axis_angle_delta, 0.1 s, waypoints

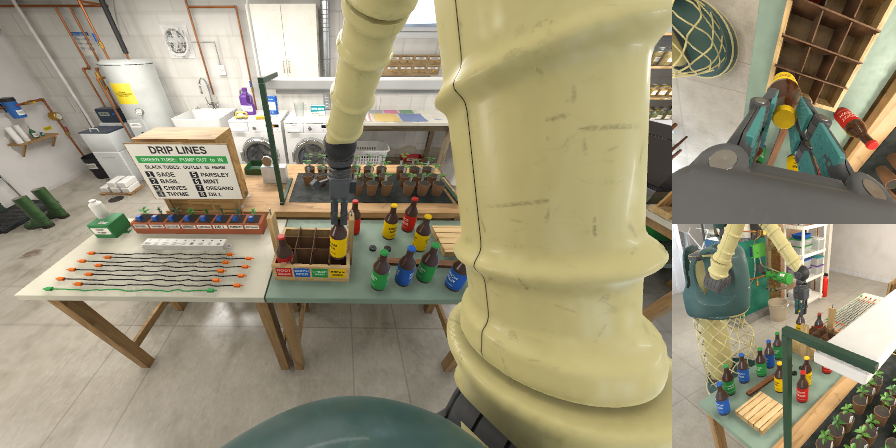R 647 -303 1084, 0 0 -100, 88 -47 0, 26. Base. Camera 128 -38 1515, 70 -34 -62, -44 -90 0

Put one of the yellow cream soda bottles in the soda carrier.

position: 0.1 0.1 -1.0; rotation: 0.43 -0.27 0.86 0.4; gripper: 0.0
base: 0.0 0.0 0.0
